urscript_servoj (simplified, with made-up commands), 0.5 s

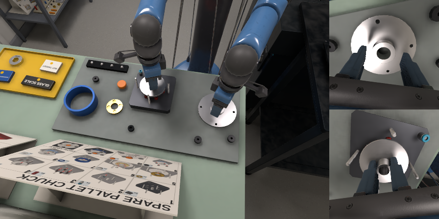R joints -13 9 94 0 -103 -107, 481 -124 83, 0 0 -100, -87 -50 0, 25. L joints -14 10 88 0 -98 -91, 486 117 55, 0 0 -100, 97 -26 0, 65. Torso joints 811. Base. Camera 853 40 659, -44 -14 -89, -29 96 -1
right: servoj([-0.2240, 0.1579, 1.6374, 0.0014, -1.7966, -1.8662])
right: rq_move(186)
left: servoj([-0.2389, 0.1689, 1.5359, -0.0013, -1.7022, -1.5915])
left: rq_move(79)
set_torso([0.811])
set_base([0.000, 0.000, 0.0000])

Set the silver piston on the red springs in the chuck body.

right: servoj([-0.2248, 0.1543, 1.6199, 0.0011, -1.7739, -1.8656])
right: rq_move(223)
left: servoj([-0.2388, 0.1680, 1.5370, -0.0012, -1.7020, -1.5917])
set_base([0.000, 0.000, 0.0001])
